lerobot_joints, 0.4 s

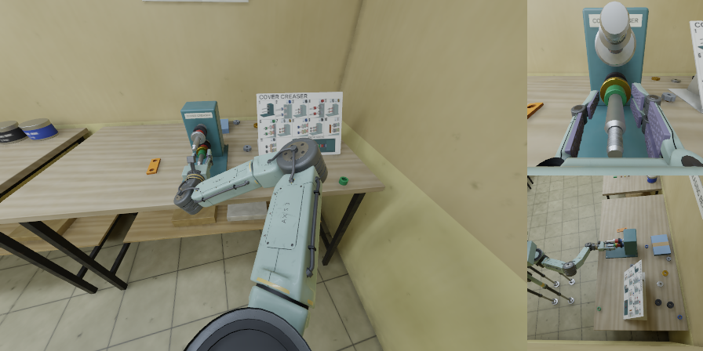R joints 34 106 -115 115 0 -82 -61, 888 113 95, 100 -8 0, -8 -100 -1, 52. Torso joints 615. Base. Head -12 40. Camera 239 -17 504, 75 -15 -64, -20 -98 0
{"j1.pos": 33.6, "j2.pos": 105.6, "j3.pos": -115.0, "j4.pos": 114.8, "j5.pos": 0.5, "j6.pos": -82.4, "j7.pos": -60.5, "grip.pos": 43, "t1.pos": 614.8, "forward.pos": 0.0, "left.pos": 0.0, "turn_left.pos": 0.0, "pan.pos": -11.5, "tilt.pos": 40.1}

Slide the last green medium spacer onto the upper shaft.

{"j1.pos": 34.7, "j2.pos": 105.8, "j3.pos": -114.5, "j4.pos": 121.5, "j5.pos": 0.3, "j6.pos": -87.8, "j7.pos": -60.7, "grip.pos": 43, "t1.pos": 614.8, "forward.pos": 0.1, "left.pos": 0.0, "turn_left.pos": 0.0, "pan.pos": -11.5, "tilt.pos": 40.1}
